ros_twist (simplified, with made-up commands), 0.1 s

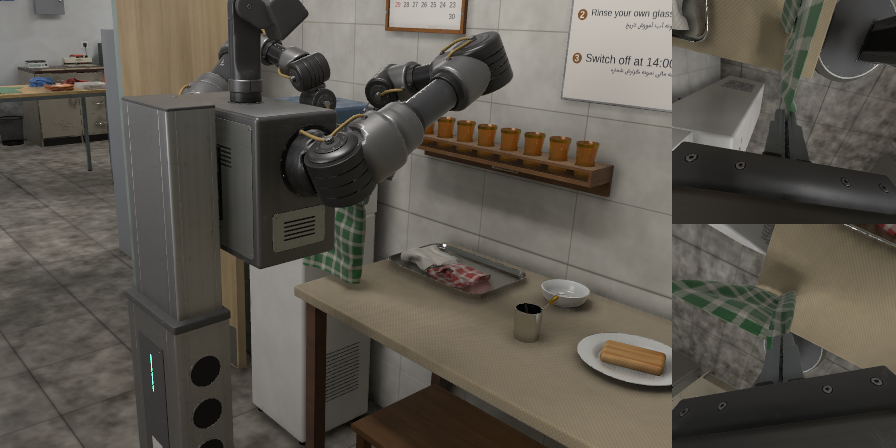R 400 38 264, 0 26 -97, 59 -78 -21, 1. L 401 220 266, 0 0 -100, -100 1 0, 2. Base. Camera -636 -1086 689, 61 73 -31, 77 -64 2

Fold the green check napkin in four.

right_twist: {linear: {x: 0.016, y: -0.032, z: -0.002}, angular: {x: 0.15, y: -0.10, z: 0.17}}
right_gripper: {position: 0.000}
left_twist: {linear: {x: 0.017, y: -0.033, z: 0.028}, angular: {x: 0.00, y: 0.00, z: 0.00}}
left_gripper: {position: 0.001}
cmd_vel: {linear: {x: 0.000, y: 0.000}, angular: {z: 0.00}}
